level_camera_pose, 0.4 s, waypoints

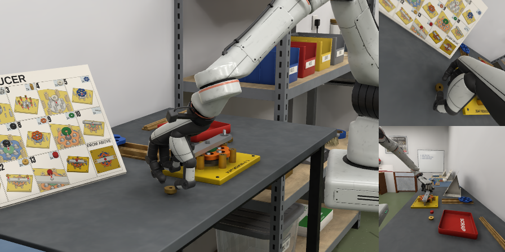R -42 485 1389, 0 100 0, -65 0 76, 23, tips 24 35 154, 24 97 156, 9 62 103, -14 57 90, -30 55 81. Base. Camera 501, 0 24 97, 100 0 0
R490621597500600500435500576023t500500500i500500500m500500500r500500500l500500500 B500500500

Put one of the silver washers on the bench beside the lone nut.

R490617598500600500435500576015t501505501i501495500m500500503r500500503l500500503
